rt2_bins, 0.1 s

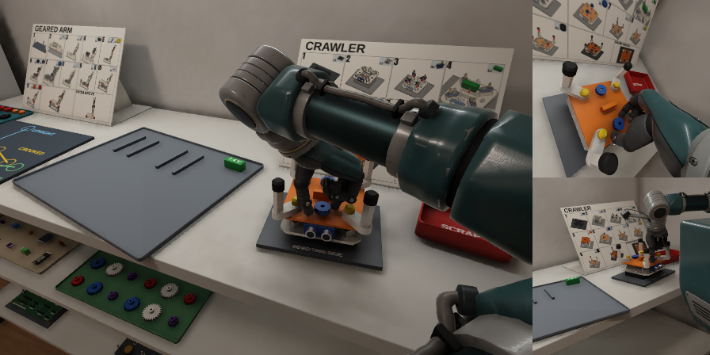R 517 -22 82, 0 2 -100, 89 -46 -1, 18, tips 15 24 124, 15 70 126, 7 45 71, -10 41 63, -22 40 57. Camera 171 -230 377, 62 59 -53, 68 -73 -1

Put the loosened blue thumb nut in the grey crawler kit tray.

0 128 128 128 127 126 125 207 128 128 128 128 128 128 128 128 129 128 128 129 128 128 128
